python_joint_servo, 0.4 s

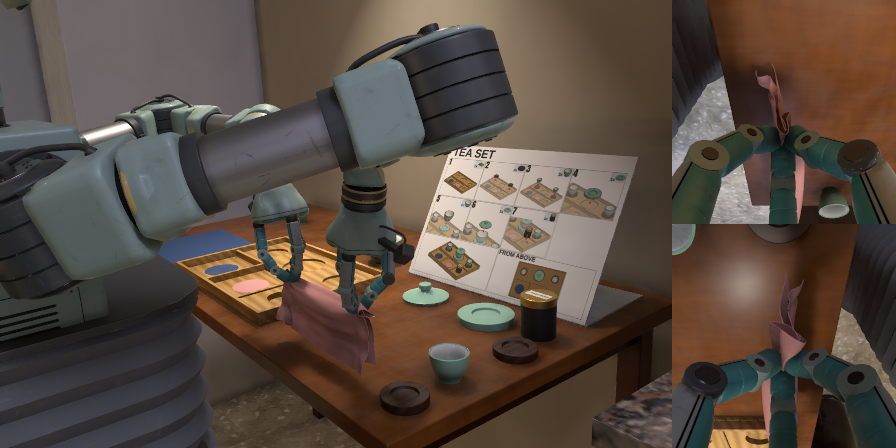R joints 109 38 -111 116 -98 75 82, 440 -117 123, 0 21 -98, -87 49 11, 1, tips 0 -10 147, 7 5 147, -7 3 149. L joints 97 33 -95 114 -110 89 84, 441 71 122, 0 -21 -98, 87 49 -10, 2, tips 0 8 148, 8 -6 147, -7 -5 149. Torso joints 306. Base. Camera -22 -787 442, 53 81 -24, 83 -56 -7
right.servo_j([1.907, 0.659, -1.937, 2.023, -1.704, 1.315, 1.426])
right.gripper.move(0.001)
right.move_thumb(0.000, -0.010, 0.147)
right.move_index(0.007, 0.005, 0.147)
right.move_middle(-0.007, 0.003, 0.149)
left.servo_j([1.695, 0.574, -1.651, 1.991, -1.913, 1.557, 1.468])
left.gripper.move(0.002)
left.move_thumb(0.000, 0.008, 0.148)
left.move_index(0.008, -0.006, 0.147)
left.move_middle(-0.007, -0.005, 0.149)
torso.move(0.306)
base.move(0.000, 0.000, 0.000)

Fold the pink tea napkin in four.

right.servo_j([1.912, 0.659, -1.935, 2.026, -1.701, 1.322, 1.426])
right.gripper.move(0.000)
right.move_thumb(0.000, -0.001, 0.143)
right.move_index(-0.004, -0.002, 0.140)
right.move_middle(0.009, -0.005, 0.140)
left.servo_j([1.700, 0.577, -1.648, 1.997, -1.908, 1.563, 1.470])
left.gripper.move(0.000)
left.move_thumb(0.000, -0.002, 0.143)
left.move_index(-0.003, 0.002, 0.141)
left.move_middle(0.006, 0.003, 0.140)
